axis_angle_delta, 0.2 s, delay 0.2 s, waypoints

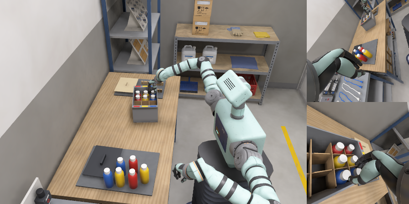R 386 -646 185, 0 1 -100, 56 -83 -1, 36, tips 12 15 104, 18 64 106, 4 63 106. L 362 280 341, 4 -4 -100, -50 86 -6, 12, tips 12 -27 105, 17 -52 105, 4 -51 106. Base. Camera 554 993 1307, -8 -80 -60, -99 11 -1

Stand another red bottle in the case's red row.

right position: 2.2 7.2 2.9; rotation: 0.42 0.89 -0.16 0.3; gripper: 4.4; thumb: 0.0 -0.3 0.1; index: 0.0 0.5 0.0; middle: 0.0 0.4 0.0
left position: 0.0 0.0 0.0; rotation: -0.37 0.13 -0.92 0.6; gripper: 1.2; thumb: 0.0 0.0 0.0; index: 0.0 0.0 0.0; middle: 0.0 0.0 0.0
base: 0.0 0.1 0.0
